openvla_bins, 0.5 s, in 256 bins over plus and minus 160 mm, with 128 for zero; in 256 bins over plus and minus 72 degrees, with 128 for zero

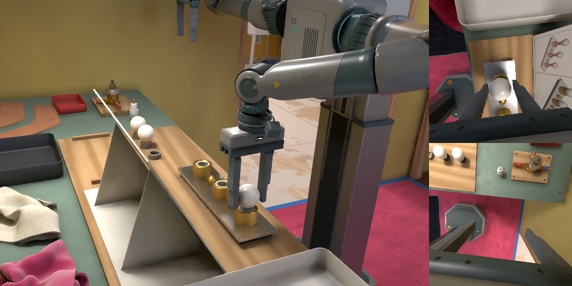R -105 -404 1627, -4 92 39, -39 -37 84, 128. L 72 122 950, -4 92 39, -88 15 -45, 61. Base. Camera 567, 4 -92 -39

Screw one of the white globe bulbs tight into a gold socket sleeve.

128 128 128 128 128 128 255 128 128 128 132 35 89 122 128 128 128
